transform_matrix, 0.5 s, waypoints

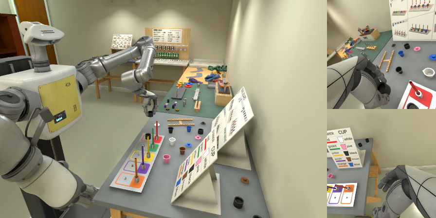R 478 -383 221, -27 64 -72, 84 -21 -50, 47, tips 13 19 134, 25 82 136, 7 82 135, -10 43 71. L 480 213 146, 0 1 -100, -49 -87 -1, 25, tips 15 -28 134, 25 -69 135, 7 -70 135, -11 -47 60. Base. Camera 760 -677 579, -21 89 -40, 97 23 1
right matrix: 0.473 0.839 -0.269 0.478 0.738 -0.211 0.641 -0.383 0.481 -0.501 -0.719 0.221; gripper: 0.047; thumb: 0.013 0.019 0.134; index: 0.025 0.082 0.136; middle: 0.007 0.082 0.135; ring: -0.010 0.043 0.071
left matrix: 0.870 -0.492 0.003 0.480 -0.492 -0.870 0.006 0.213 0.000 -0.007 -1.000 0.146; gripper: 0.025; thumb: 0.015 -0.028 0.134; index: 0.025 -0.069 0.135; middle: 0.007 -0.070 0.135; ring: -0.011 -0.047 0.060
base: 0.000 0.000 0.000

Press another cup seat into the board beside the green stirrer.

right matrix: 0.473 0.839 -0.267 0.477 0.737 -0.211 0.642 -0.384 0.482 -0.501 -0.719 0.221; index: 0.026 0.082 0.136; ring: -0.010 0.043 0.072
left matrix: 0.869 -0.494 0.001 0.480 -0.494 -0.869 0.000 0.098 0.001 0.000 -1.000 0.118; gripper: 0.010; thumb: 0.015 -0.045 0.130; index: 0.024 -0.060 0.133; middle: 0.006 -0.062 0.132; ring: -0.011 -0.046 0.061
